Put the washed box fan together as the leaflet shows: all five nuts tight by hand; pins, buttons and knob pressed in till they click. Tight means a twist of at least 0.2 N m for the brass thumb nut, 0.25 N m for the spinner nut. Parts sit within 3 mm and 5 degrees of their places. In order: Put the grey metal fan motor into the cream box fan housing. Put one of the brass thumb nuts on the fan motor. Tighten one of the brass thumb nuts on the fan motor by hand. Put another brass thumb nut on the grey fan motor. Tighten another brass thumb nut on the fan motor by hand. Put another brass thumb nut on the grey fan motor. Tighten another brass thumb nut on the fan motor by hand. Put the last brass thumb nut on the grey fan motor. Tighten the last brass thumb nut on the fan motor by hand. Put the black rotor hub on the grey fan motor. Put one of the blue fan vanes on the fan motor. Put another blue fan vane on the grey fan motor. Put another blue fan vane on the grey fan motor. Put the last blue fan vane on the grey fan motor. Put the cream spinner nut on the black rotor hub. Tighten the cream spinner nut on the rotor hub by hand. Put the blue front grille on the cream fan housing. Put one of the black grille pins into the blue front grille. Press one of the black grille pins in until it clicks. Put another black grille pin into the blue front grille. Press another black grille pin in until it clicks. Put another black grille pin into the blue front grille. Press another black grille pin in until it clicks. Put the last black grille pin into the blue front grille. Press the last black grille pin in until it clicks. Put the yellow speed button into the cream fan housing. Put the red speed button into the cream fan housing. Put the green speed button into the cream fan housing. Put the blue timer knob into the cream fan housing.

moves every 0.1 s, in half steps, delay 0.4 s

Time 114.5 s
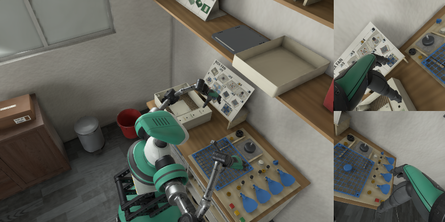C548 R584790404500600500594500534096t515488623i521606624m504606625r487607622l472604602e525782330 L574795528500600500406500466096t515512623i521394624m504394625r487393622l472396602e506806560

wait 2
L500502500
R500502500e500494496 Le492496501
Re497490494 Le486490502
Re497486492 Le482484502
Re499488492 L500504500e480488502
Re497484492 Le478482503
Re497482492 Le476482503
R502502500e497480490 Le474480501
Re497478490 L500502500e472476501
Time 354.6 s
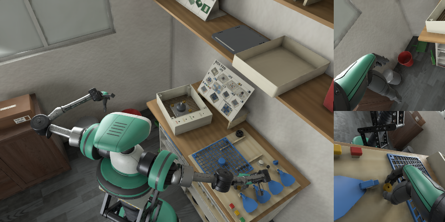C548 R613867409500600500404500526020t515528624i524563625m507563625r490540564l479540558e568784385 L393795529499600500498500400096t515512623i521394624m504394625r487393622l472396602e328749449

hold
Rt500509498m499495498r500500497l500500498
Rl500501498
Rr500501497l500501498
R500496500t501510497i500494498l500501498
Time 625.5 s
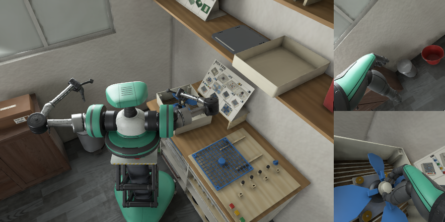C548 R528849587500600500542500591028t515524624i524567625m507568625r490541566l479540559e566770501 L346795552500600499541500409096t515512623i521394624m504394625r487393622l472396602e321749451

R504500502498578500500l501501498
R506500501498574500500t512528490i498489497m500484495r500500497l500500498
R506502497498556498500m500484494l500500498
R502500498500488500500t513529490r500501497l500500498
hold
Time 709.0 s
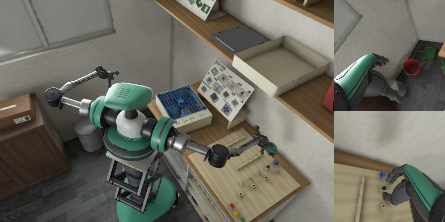C548 R663836449499600500600501503030t515524624i523569625m507569626r490540566l478539559e566767414 L392795583499600500499500400096t515512623i521394624m504394625r487393622l472396602e327749502

R498528500500502498500
R498510500
hold
hold
hold
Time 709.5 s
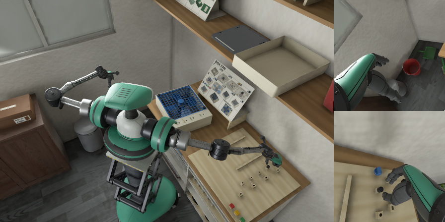C548 R669852444499600500600501499030t515524624i523569625m507569626r490540566l478539559e568773424 L392795583499600500499500400096t515512623i521394624m504394625r487393622l472396602e327749502

hold
R498500502
R498500502
hold
R500500500
hold
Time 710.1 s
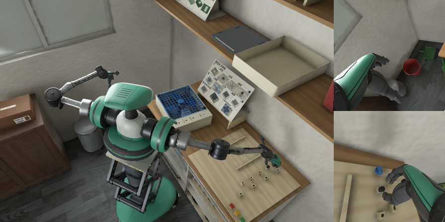C548 R669852444500600500600500499030t515524624i523569625m507569626r490540566l478539559e568773424 L392795583499600500499500400096t515512623i521394624m504394625r487393622l472396602e327749502

hold
R498518500
R498536500
R498540502
R500534500
R500520498
hold
R500500500
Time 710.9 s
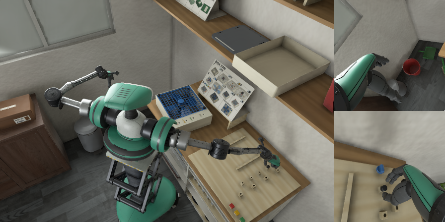C548 R669857444500600500600500499030t515524624i523569625m507569626r490540566l478539559e569776427 L392795583499600500499500400096t515512623i521394624m504394625r487393622l472396602e327749502

R500500500
hold
hold
hold
R500498498
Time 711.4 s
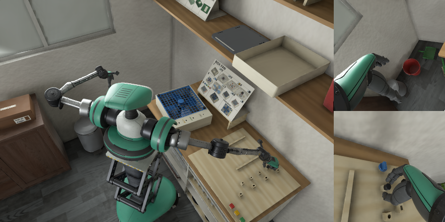C548 R669861444500600500600500499030t515524624i523569625m507569626r490540566l478539559e569778429 L392795583499600500499500400096t515512623i521394624m504394625r487393622l472396602e327749502

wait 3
Rt500505500i500496500m500494499
hold
Rt500505500i500496500m500495500
Rt500504500i500496500m500496500
Rt500504500i500496500m500496500
Rt500504500i500496500m500495500
Rt500504500i500496500m500501500
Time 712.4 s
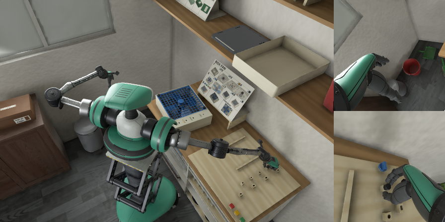C548 R669861444500600500600500499022t515528624i523566625m507564625r490540566l478539559e569778429 L392795583499600500499500400096t515512623i521394624m504394625r487393622l472396602e327749502

Rt500499500i500496500m500501500
Rt500505498i500499499m500496498
Rt501510497i499497498m499493498r500500497l501500498
R500500500m499495499
Ri499496499m500495498r500500497l501500497
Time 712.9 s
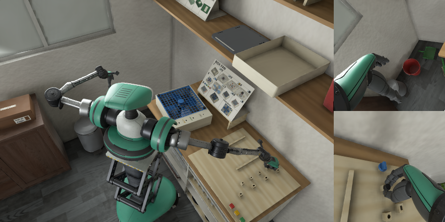C548 R669860444500600500600500499014t515532625i524561626m507562626r490540566l478539559e569778429 L392795583499600500499500400096t515512623i521394624m504394625r487393622l472396602e327749502

Rr500500497
Rl501500498
Rr500500497l500500498
R500488500
R500468500r500501497l500500498
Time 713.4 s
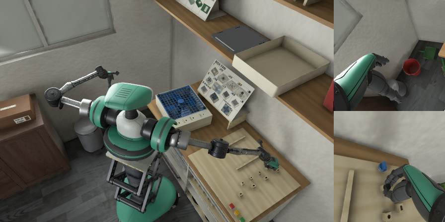C548 R669861444500600500600500499012t515533624i523561625m506561625r490540562l479539557e569778429 L392795583499600500499500400096t515512623i521394624m504394625r487393622l472396602e327749502

R500442500
R500420500l500501498
R498404502500498500500t500510497r499501498
R497396506t500511497i499495499m499494498
R485404522500494500500t500513496i499494498r500501499l500501499
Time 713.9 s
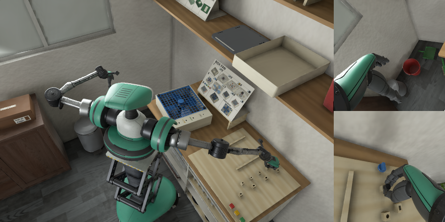C548 R669854444500600500600500498012t515533624i523561625m507560625r490540558l479539553e569774425 L392795583499600500499500400096t515512623i521394624m504394625r487393622l472396602e327749502

R468420548498488500500m500493497r500502499
R450444573498484500500m500493497l500501499
R440472588500482500500
R435492595500480500500t501513496
R433500599500478502500
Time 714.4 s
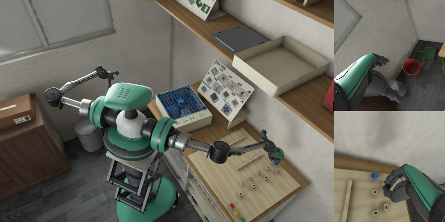C548 R665830449500600499600500503012t515534624i523561625m506560625r490542556l478541551e565766413 L392795583499600500499500400096t515512623i521394624m504394625r487393622l472396602e327749502

R437502592500480502500
R442502584500482502500
R452500568500486502500
R466500549500490502500t501510497i499495499m500494498
R481500528502494500500t501509497i500496499m500495498
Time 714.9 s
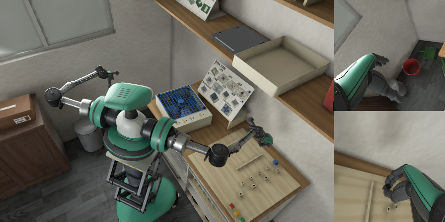C548 R650827471501600499598500519012t515534624i523561625m506560625r490543556l478542551e564765410 L392795583499600500499500400096t515512623i521394624m504394625r487393622l472396602e327749502

R493500511t500508498
hold
R500500500500500502500
hold
hold
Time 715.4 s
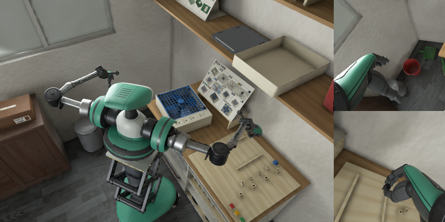C548 R641827485501600500596499528012t515533624i524561625m506560625r490543556l478542551e565765412 L392795583499600500499500400096t515512623i521394624m504394625r487393622l472396602e327749502

B503503500
B510513500
B519525499
B526534499
B529537499
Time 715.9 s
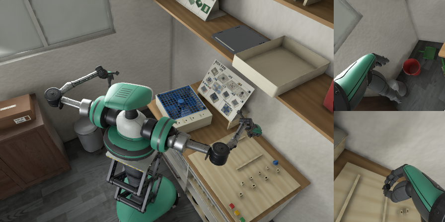C548 R641827485500600500596500528012t515533624i524560625m506560625r490543556l478542551e565765413 L392795583499600500499500400096t515512623i521394624m504394625r487393622l472396602e327749503

B526534499
R502500496 B519524499
B509511500
hold
hold
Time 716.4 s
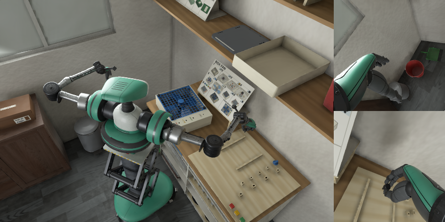C548 R630826505500600499596500528012t515533624i524560625m506560625r490543556l478542551e555765431 L382796604500600499499499400096t515512623i521394624m504394625r487393622l472396602e318749522

hold
hold
hold
hold
hold
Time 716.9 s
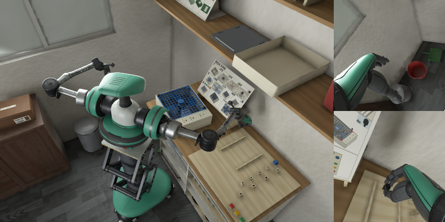C548 R630827505500600500596500528012t515533624i524560625m506560625r490543556l478542551e553765434 L382794605499600500499500400096t515512623i521394624m504394625r487393622l472396602e316749525

hold
hold
R480496515500494500500t501509497
R457494529500490500500
R435490546500484500500
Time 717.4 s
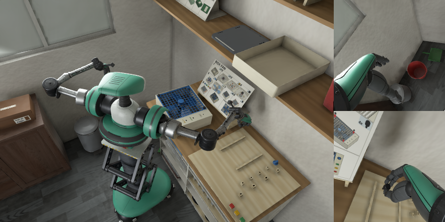C548 R630827506500600500596500528012t515533624i524560625m506560625r490543556l478542551e553765434 L381795606499600500499500400096t515512623i521394624m504394625r487393622l472396602e316749525

R421490562500478500500
R413492579500476500500
R414494591500474500500t501510497i498495498
R422496600498476500500t501509498i499496499
R428498605498478500500t501510497i499495498
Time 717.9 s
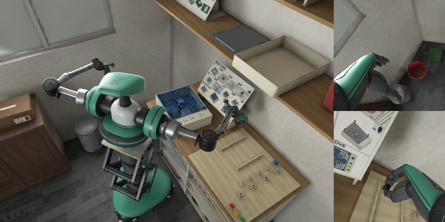C548 R617825516500600500592500539012t515533624i524560625m506560625r490543556l478542551e553765433 L381795606499600500499500400096t515512623i521394624m504394625r487393622l472396602e316749525

R433498609500478502500t501509498i499496499
R435498611502478502500
R437498610502480500500e516512583
R435500611500480500500
R435498611500478500500
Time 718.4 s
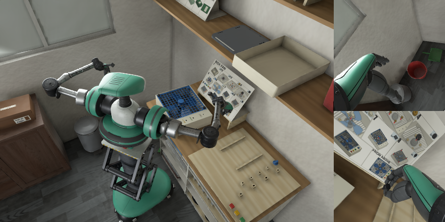C548 R596824542500600499582501558012t515533624i524561625m506560625r490543556l478542551e557768445 L381795606499600500499500400096t515512623i521394624m504394625r487393622l472396602e316749525

R435500611500478500500
R437500610502480500500
R437498610502480500500t500511497i499494498e486506596
R437498610502480500500t500512496i499493498m500494498e478502597
R437498610502480500500m500493497e470502598
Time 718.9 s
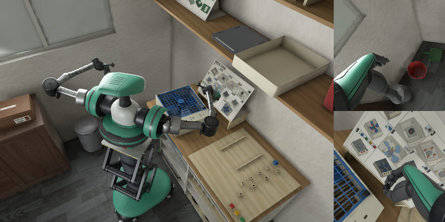C548 R580824569500600499570501572012t516533624i523561625m506560625r490543556l478542551e559772469 L381795606499600500499500400096t515512623i521394624m504394625r487393622l472396602e316749525

R435500611502478500500t501513496
R435500611502478500500
R435498611502480500500
R438502606502480500500
R447524591502482498500
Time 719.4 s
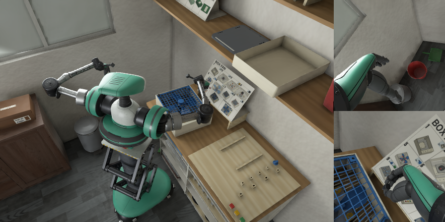C548 R561825602499600499553501585012t515534624i523560625m507560625r490543556l478542551e552773496 L381795606499600500499500400096t515512623i521394624m504394625r487393622l472396602e316749525

R458546572502488498500
R479552541502494500500
R496544515
R504528502
Rt500508497i499496498m499495498
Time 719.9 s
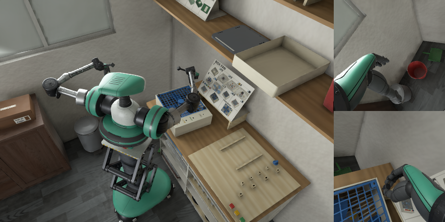C548 R546828626500600499539501592012t515534624i523560625m507560625r490543556l478542551e531776521 L381795606499600500499500400096t515512623i521394624m504394625r487393622l472396602e316749525

hold
hold
R504500498
R505502495
hold
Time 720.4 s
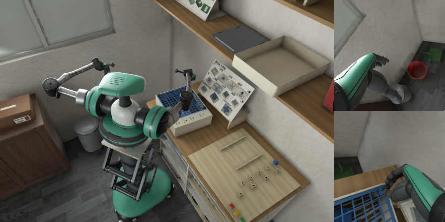C548 R545835630500600500537500593012t515533624i523560625m506560625r490543556l478542551e528778523 L381795606499600500499500400096t515512623i521394624m504394625r487393622l472396602e316749525

R502500498
hold
hold
hold
R500502500
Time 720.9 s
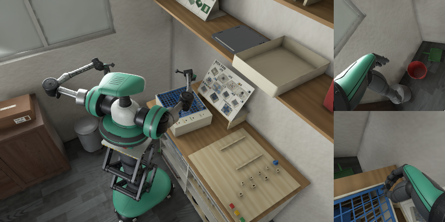C548 R545836629500600500537500593012t515533624i523561625m506560625r490543556l478542551e528779523 L381795606499600500499500400096t515512623i521394624m504394625r487393622l472396602e316749525

R500504500
R500506500
R500504500
R500504500
R500504500
R500504500
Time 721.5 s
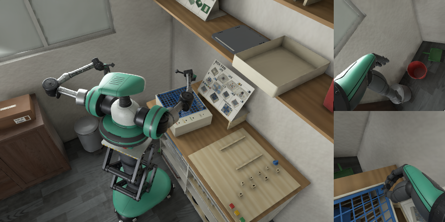C548 R545836629500600500537500593012t515533624i523561625m506560625r490543556l478542551e528779523 L381795606499600500499500400096t515512623i521394624m504394625r487393622l472396602e316749525

R500506500
R500506500
R500506500
R500504500
R500504498
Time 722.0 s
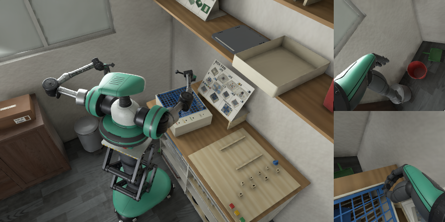C548 R545838629500600500537500593012t515533624i523561625m506560625r490543556l478542551e528780523 L381795606499600500499500400096t515512623i521394624m504394625r487393622l472396602e316749525

R500504498
R500504500t499508498
R500506500
R500508500
R500508500
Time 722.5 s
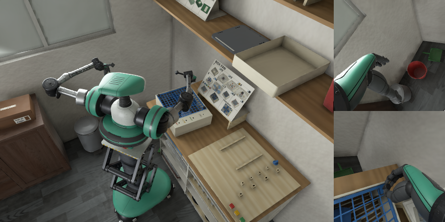C548 R545840629500600500537500593012t515533624i523561625m506560625r490543556l478542551e527780523 L381795606499600500499500400096t515512623i521394624m504394625r487393622l472396602e316749525

R500508500
hold
hold
hold
Rt500504499i500498500m500498499
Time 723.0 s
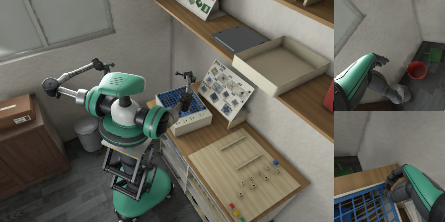C548 R545841629500600500537500593012t514533624i523560624m506560625r490543556l478542551e526781523 L381795606499600500499500400096t515512623i521394624m504394625r487393622l472396602e316749525

Rt500501500i500499500m500499500
Rt500499500i500501500m500501500
Rt500498500i500502500m500502500
Rt500498500i500503500m500502500
Rt500497500i500503500m500503500
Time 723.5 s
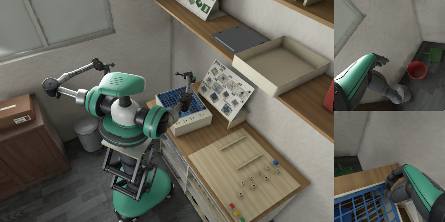C548 R545842629500600500537500593014t514532624i524561625m506561626r490543556l478542551e526781523 L381795606499600500499500400096t515512623i521394624m504394625r487393622l472396602e316749525

Rt500497500i500503500m500505500r500499501l500499501
Rr500498504l501499504
Rt501498500i500502500l500499503
Rr500499506l501499505
Rr500499505
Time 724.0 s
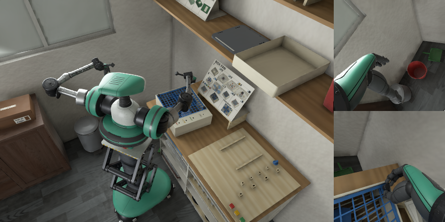C548 R545842629500600500537500593021t514528624i524565625m506565626r490543556l478541551e526781523 L381795606499600500499500400096t515512623i521394624m504394625r487393622l472396602e316749525

R500498500r500499504l501499504
R500490502r500500502
R502476504i500501500r500500502
R502474504l500500501
hold
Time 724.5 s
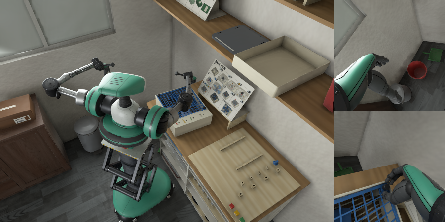C548 R545841629500600500537500593025t515527624i524566625m506567626r490540564l479539558e526781523 L381795606499600500499500400096t515512623i521394624m504394625r487393622l472396602e316749525

R500496502
hold
hold
L500500500
R500498498 L500504500
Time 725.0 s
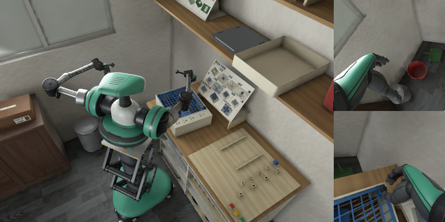C548 R546838630500600500537500593026t515527624i524567625m506567626r490540566l479539559e526780524 L381795606499600500499500400096t515512623i521394624m504394625r487393622l472396602e316749525

Re514500496 L500512500e504500498
R500498500e520506496 L500518500e505502495
R502498500e522514495 L502522500e505510495
Re522516495 L500522500e505514495
Re524518495 L500528500e505516495
R498496500e524522495 L500534500e507520495
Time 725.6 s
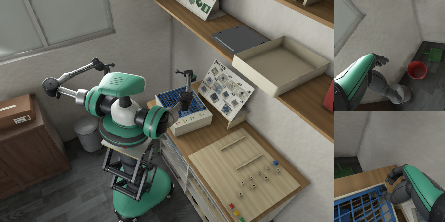C548 R546838630500600500537500593026t515527624i524567625m506567626r490540566l479539559e528780524 L381797606499600499499499400096t515512623i521394624m504394625r487393622l472396602e317750524

R500496498500500498500e526526495 L500538500e507524495
Re526526497 L500538500e507526493
Re524526499 L500540500e509526493
Re522526499 L500542500e511528493
R500496500e522528501 L500542500498500500500e511528493
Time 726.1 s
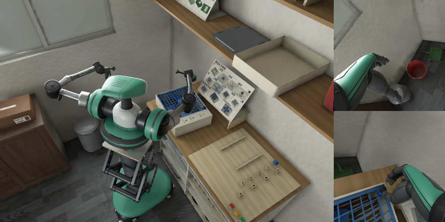C548 R546838630500600500537500593026t515527624i524567625m506567626r490540566l479539559e534786523 L381805606499600499499499400096t515512623i521394624m504394625r487393622l472396602e319755523

Re522530501 L500542498e511532491
Re520532502 L500542500500500500500e511534489
Re521530504 L500540500e513534488
Re519530504 L498538498e512536486
R500500498e517530504 L500534498e512536486
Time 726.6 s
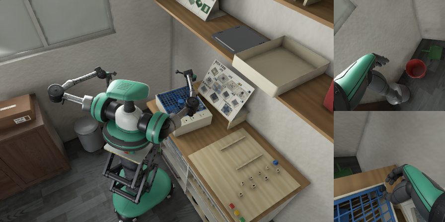C548 R546837630501600500538500593026t515527624i524567625m506567626r490540566l479539559e541793523 L381818606499600499499498400096t515512623i521394624m504394625r487393622l472396602e321762521

Re515526504 L500530500e511532489
Re511522505 L500528500e511526491
R500500500e509520505 L500522498e509520491
Re506516503 L500518498e507516491
L498512498e505512493
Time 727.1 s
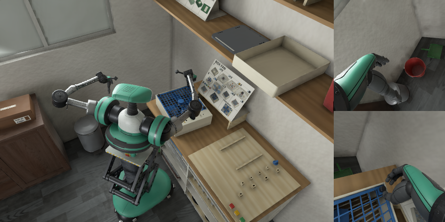C548 R546837630501600500538500593026t515527624i524567625m506567626r490540566l479539559e545802524 L381827606499600499499499400096t515512623i521394624m504394625r487393622l472396602e325772518

R500502500 L500508498502500500500e503508496
L500502500e502502496
Le502498500
hold
hold
